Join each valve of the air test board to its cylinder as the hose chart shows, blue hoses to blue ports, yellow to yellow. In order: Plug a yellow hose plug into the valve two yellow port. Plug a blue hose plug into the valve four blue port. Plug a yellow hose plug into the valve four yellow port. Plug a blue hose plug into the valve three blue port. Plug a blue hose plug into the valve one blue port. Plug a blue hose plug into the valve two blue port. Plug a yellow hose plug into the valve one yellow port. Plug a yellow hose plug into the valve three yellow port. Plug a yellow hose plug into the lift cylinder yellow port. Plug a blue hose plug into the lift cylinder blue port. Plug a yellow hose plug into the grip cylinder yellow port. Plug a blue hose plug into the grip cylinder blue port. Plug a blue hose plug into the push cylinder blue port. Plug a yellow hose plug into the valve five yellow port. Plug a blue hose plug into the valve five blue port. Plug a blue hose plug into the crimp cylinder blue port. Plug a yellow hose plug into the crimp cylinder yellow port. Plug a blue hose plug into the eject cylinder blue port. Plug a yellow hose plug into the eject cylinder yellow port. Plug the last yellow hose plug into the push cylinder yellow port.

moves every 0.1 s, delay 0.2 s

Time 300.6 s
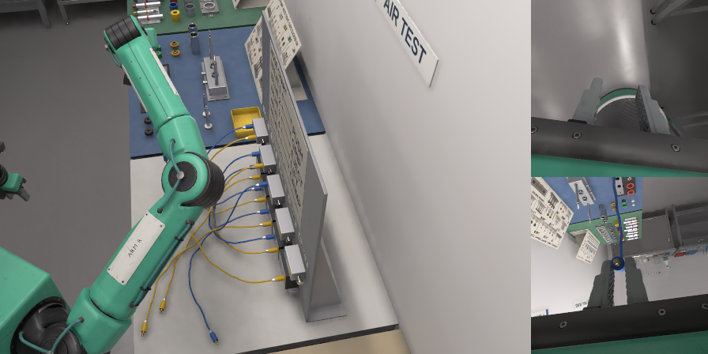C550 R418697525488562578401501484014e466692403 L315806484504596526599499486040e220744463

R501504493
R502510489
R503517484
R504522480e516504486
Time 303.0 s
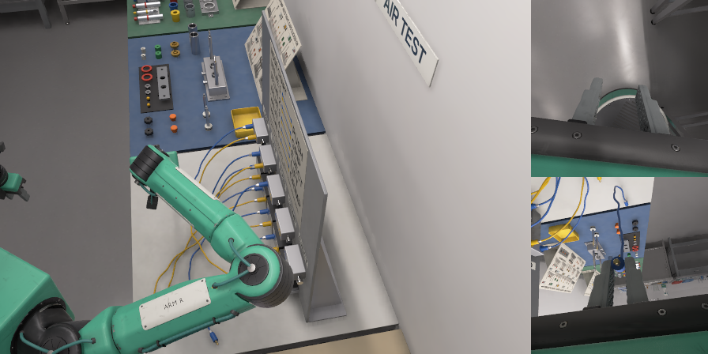C550 R431752468486571569402500480014e501711360 L315806484504596526599499486040e220744463

R501503494
hold
hold
hold
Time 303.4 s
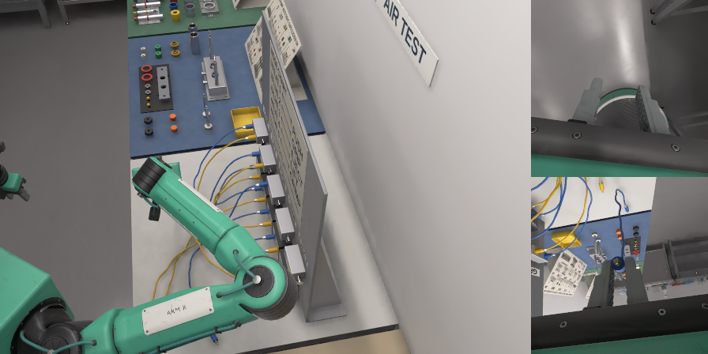C550 R432755465486571569402500480014e502713358 L315806484504596526599500486040e220744463

hold
R502504495
R503509490
R504516485
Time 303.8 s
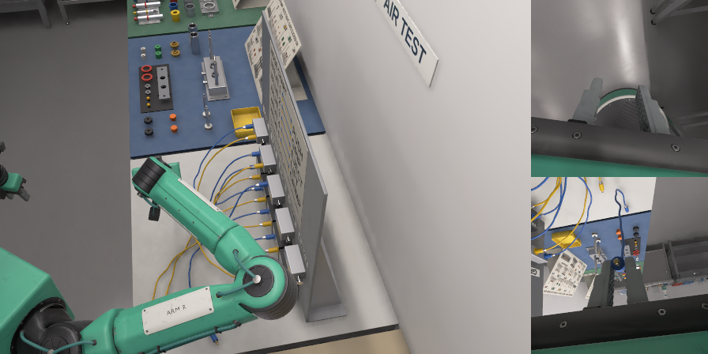C550 R432755465486571569402500480014e502713357 L315806484504596526599499486040e220744463

R504520480e505510486
R506525477
R507528476
R510531476
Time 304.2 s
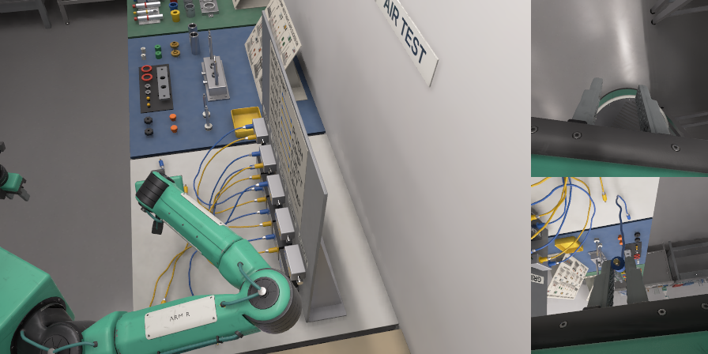C550 R434764458486571569402500480014e504718351 L315806484504596526599499486040e220744463

R511531477500499500500
R512532476500497500500e504522471
R512532476500496500500
R513531475500495500500
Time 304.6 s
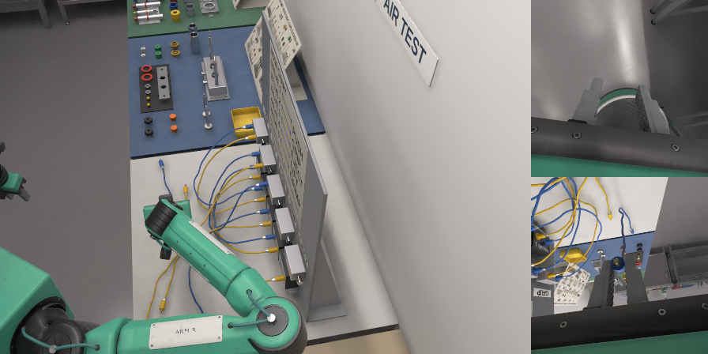C550 R439777448485571569402500479014e507728340 L315806484504596526599499486040e220744463

R514530476501494500500
R516527478501494500500
R516527478501494500500
R516528478501493500500
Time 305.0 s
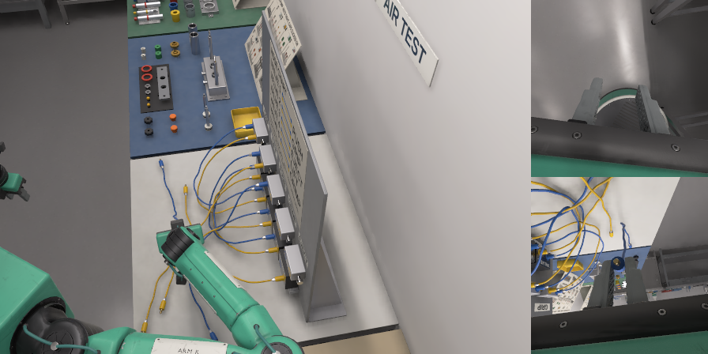C550 R445790439480570568404500471014e507737325 L315806484504596526599499486040e220744463

R515528479501493501500
R515529481500493501500
R516528482500493500500
R518528481501493500500
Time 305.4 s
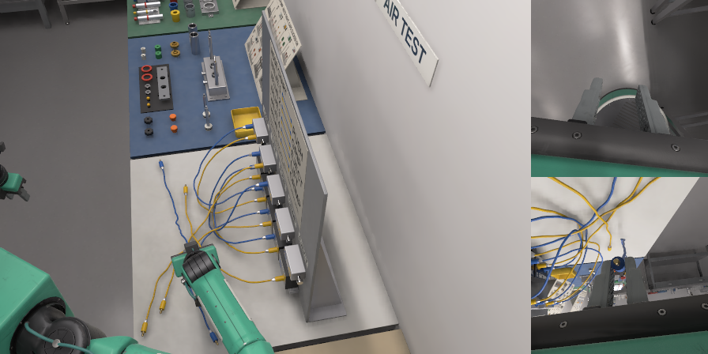C550 R452802431472569567408500462014e504743311 L315806484504596526599499486040e220744463

R520528480501493500500
R521527481501493500500
R521526483501493500500
R522527483500493500500
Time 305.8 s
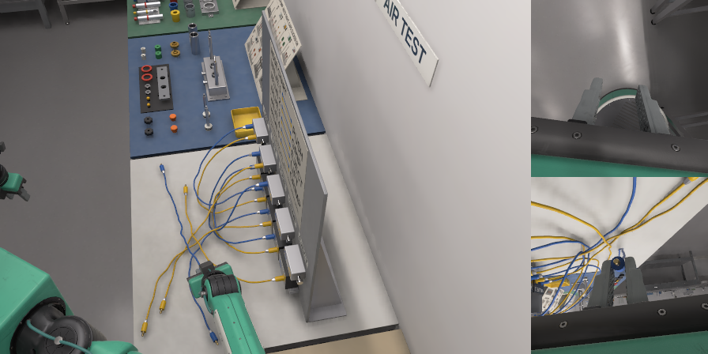C550 R460814423465568564412500453014e501746302 L315806484504596526599500486040e220744463

R523526482500494500500
R524526482501495500500
R522525483501496500500
R518524485500497499500
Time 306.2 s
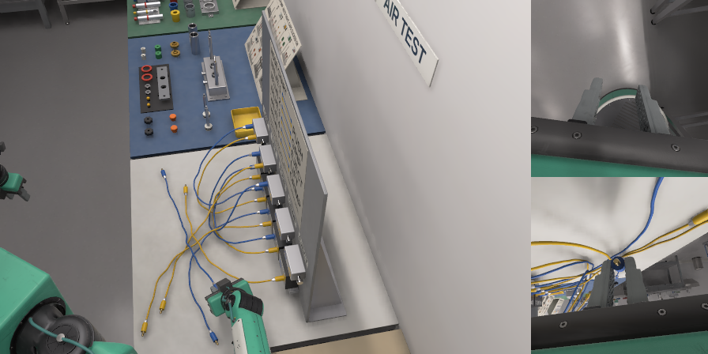C550 R470825416459567562416500445014e499748299 L315806484504596526599500486040e220744463

R515523487500498499500
R512520490
R510517492
R508514493e501504503
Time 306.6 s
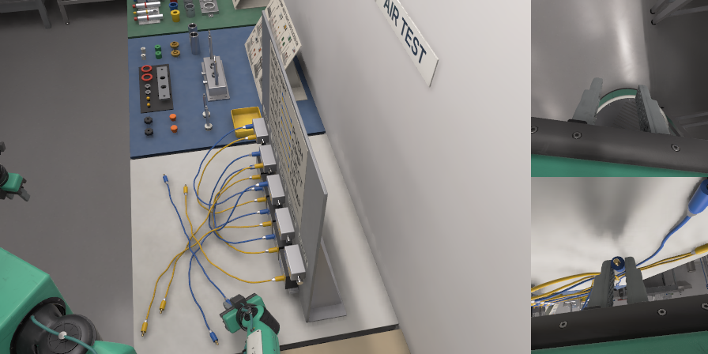C550 R477835411458567561418500443014e499748299 L315806484504596526599500486040e220744463

R507512494
R504509494500499500500
R502506495
R500504497
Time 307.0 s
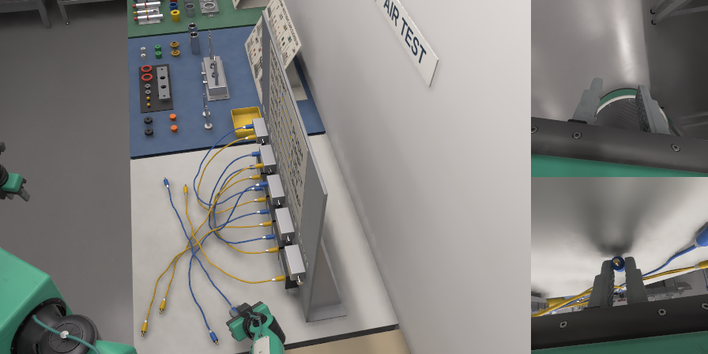C550 R480841409458567561418500442014e500749300 L315806484504596526599500486040e220744463

hold
hold
R499500500500500500516
hold
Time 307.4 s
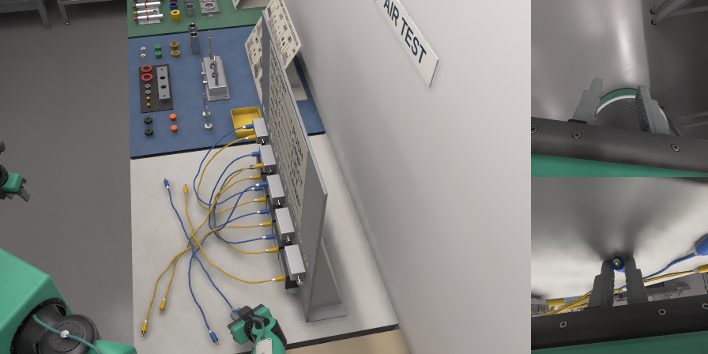C550 R480841408458567561418501442014e500749300 L315806484504596526599500486040e220744463

hold
hold
R499498499
R498495499497500498500
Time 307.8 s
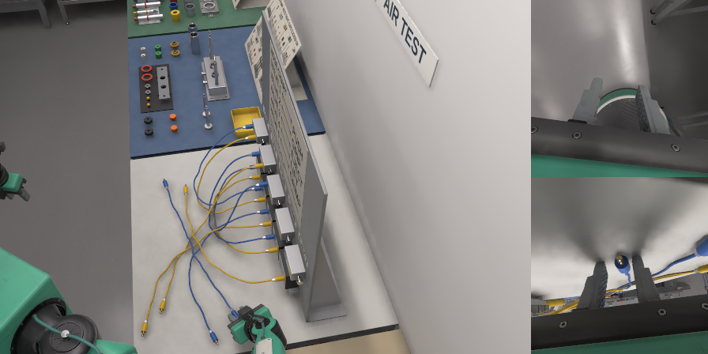C550 R480842409457567561418500442030e500749301 L315806484504596526599500486040e220744463

R498492500493500495500
R498492500489500492500
R498494499486500491500
R499496500484500490500
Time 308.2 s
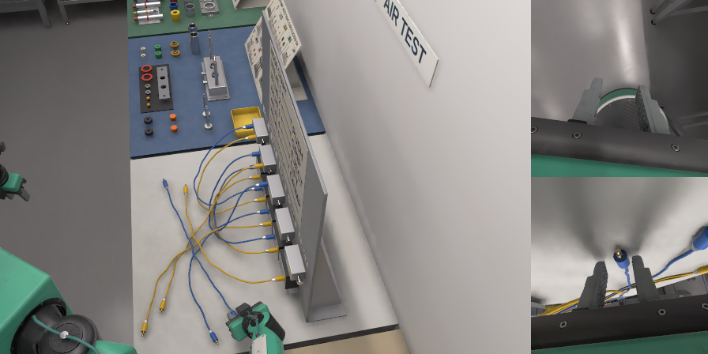C550 R480840408462575554419500442030e500749300 L315806484504596526599500486040e220744463

R500496500484500489500
R501495500485500489500
R500495499484501489500
R499495499484500489500
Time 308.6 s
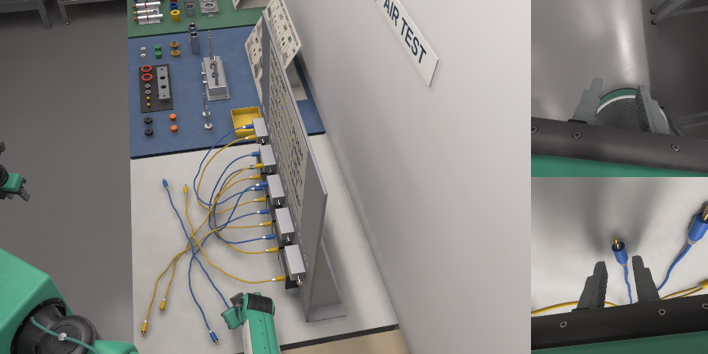C550 R480838409474590536419500442030e502748305 L315806484504596526599500486040e220744463

R500496499484500489505
R500497499485500489500
R499497500485500489496
R499497500484500489500
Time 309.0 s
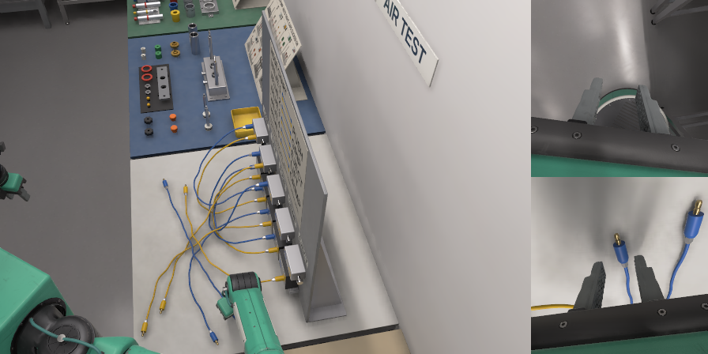C550 R480837408490598515418500442035e505746317 L315806484504596526599500486040e220744463

R499496499484500489500
R499496499484500489500
R499496499484500490500
R500496499484500490500
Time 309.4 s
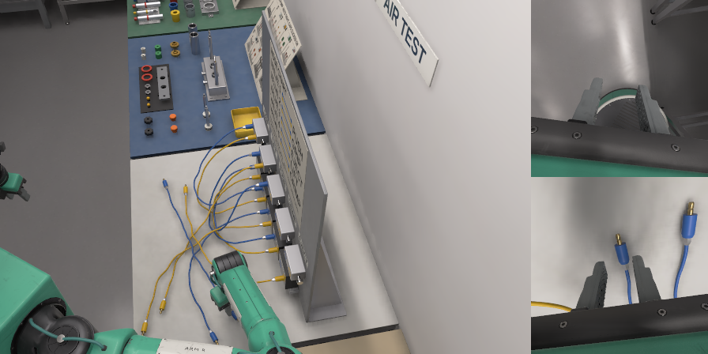C550 R480835409506600493418501442031e508744333 L315806484504596526599500486040e220744463

R500495499485500490504
R500495499486500490500
R499495500487500491497
R500496500490500493500
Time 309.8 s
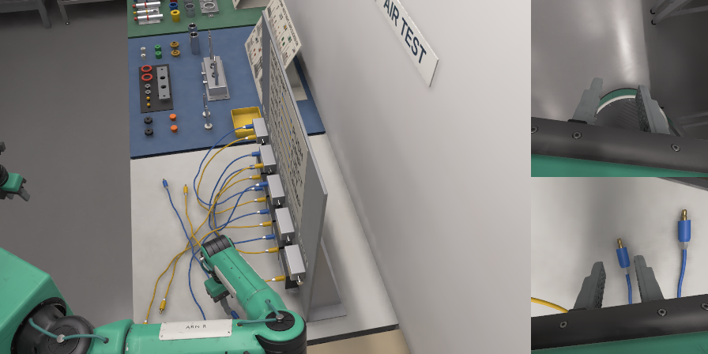C550 R480834409520594472418500442035e508743349 L315806484504596526599500486040e220744463

R500497500493500495500
R501498499496500497500
hold
R500499498
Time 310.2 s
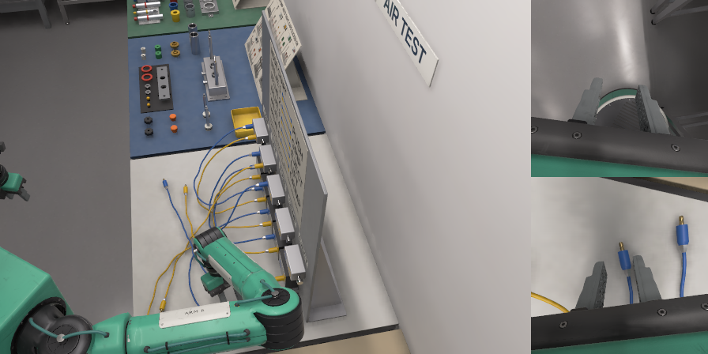C550 R480833409527588462418500442032e507742358 L315806484504596526599500486040e220744463

hold
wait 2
R500500500
hold
R499500500
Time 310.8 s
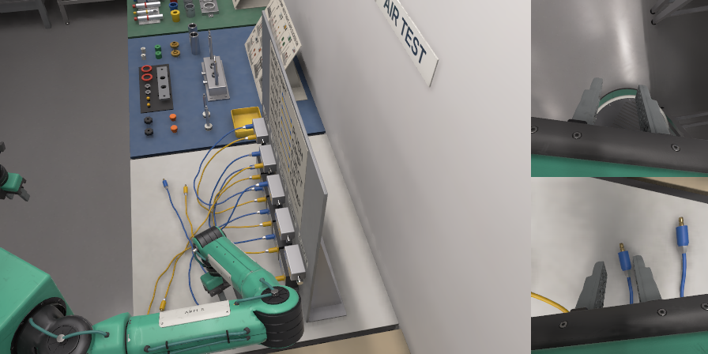C550 R480833409528588462418500442032e507742358 L315806484504596526599500486040e220744463

hold
hold
hold
R499504496500498500503
R499510493500497500497
